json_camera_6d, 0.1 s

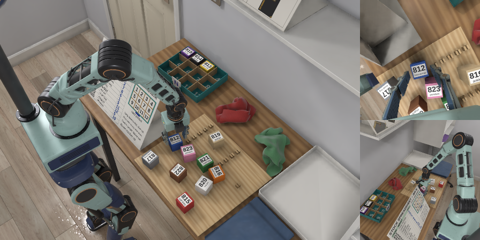R -18 70 1661, -1 50 86, 93 -32 19, 66. Base. Camera 2251, -4 -60 -80
{"arm": {"position": [-0.018, 0.070, 1.661], "rotation": [-0.375, -0.803, 0.463, 0.927, -0.321, 0.194], "gripper": 0.066}, "base": [0.000, 0.000, 0.000]}

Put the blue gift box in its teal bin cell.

{"arm": {"position": [-0.018, 0.073, 1.666], "rotation": [-0.374, -0.803, 0.464, 0.927, -0.321, 0.193], "gripper": 0.066}, "base": [0.000, 0.000, 0.000]}
